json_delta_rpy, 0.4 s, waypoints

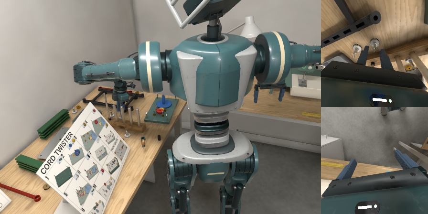R 273 -332 149, 0 0 -100, 0 100 0, 110. L 414 423 52, -9 15 -99, -86 -51 0, 33. Base. Camera -817 171 869, 84 2 -55, -3 -100 -7

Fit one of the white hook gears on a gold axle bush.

{"right": {"position": {"x": -0.2, "y": -0.1, "z": 0.3}}, "left": {"position": {"x": 0.6, "y": 1.1, "z": -13.1}, "grip": 0.23}, "base": {"forward": 0.2, "left": -0.1, "turn_left": 0.0}}
